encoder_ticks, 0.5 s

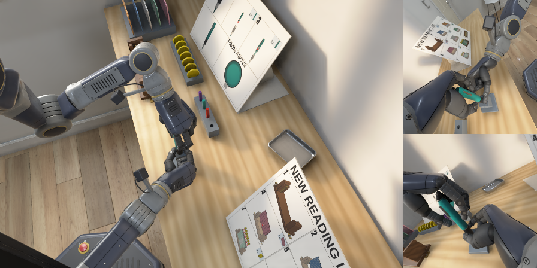R joints -32 16 -28 58 31 2 55, 404 269 848, -7 94 -34, 100 7 0, 3, tips 16 34 124, 16 60 126, 6 45 63, -10 43 56, -22 42 51. L joints 79 23 -61 100 55 -95 -63, 405 273 903, 0 1 -100, -54 84 1, 29, tips 15 -25 124, 23 -68 125, 6 -68 125, -10 -40 65, -22 -39 59. Torso joints 650. Base. Camera 484 -205 1666, -1 54 -84, 100 -7 -6
1689,2235,1730,2705,2400,2067,2672,3,16,34,124,16,60,126,6,45,63,-10,43,56,-22,42,51,2943,2313,1357,3182,2678,972,1336,29,15,-25,124,23,-68,125,6,-68,125,-10,-40,65,-22,-39,59,650,0,0,2048

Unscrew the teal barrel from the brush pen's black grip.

1689,2232,1733,2709,2400,2065,2671,0,19,63,112,22,29,111,6,45,63,-10,43,55,-21,41,51,2774,2558,1285,2958,2938,855,960,19,15,-30,124,23,-60,125,7,-64,125,-10,-40,65,-22,-39,59,650,0,0,2048
